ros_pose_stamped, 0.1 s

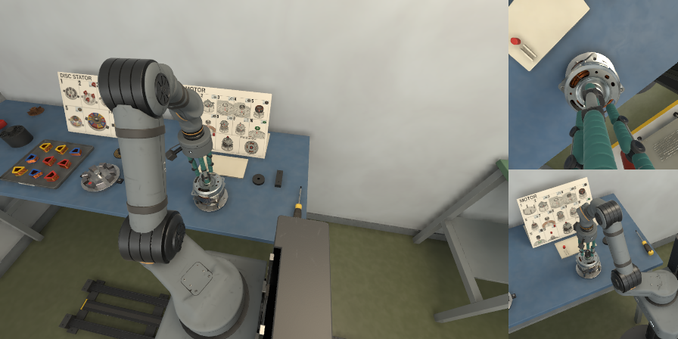R 232 -406 162, 0 -2 -100, -100 -1 0, 42. Base. Camera -46 92 816, 12 -64 -76, -98 -18 0
pose: {position: {x: 0.2322, y: -0.4059, z: 0.1620}, orientation: {x: 0.712, y: -0.702, z: 0.008, w: 0.007}}
gripper: {position: 0.0421}
base: {forward: 0.0000, left: 0.0000, turn_left: 0.000}

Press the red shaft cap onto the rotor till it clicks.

pose: {position: {x: 0.2325, y: -0.4079, z: 0.1880}, orientation: {x: 0.712, y: -0.702, z: 0.007, w: 0.006}}
